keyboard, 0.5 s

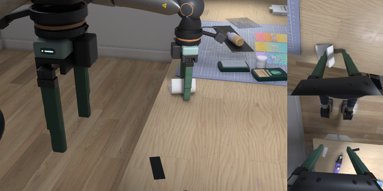R -104 281 442, 0 100 0, 23 0 97, 80. L 108 453 882, -1 100 1, 8 1 -100, 46. Camera 1231, 0 47 88, 100 1 0

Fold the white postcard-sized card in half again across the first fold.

L> a3 r11 w11
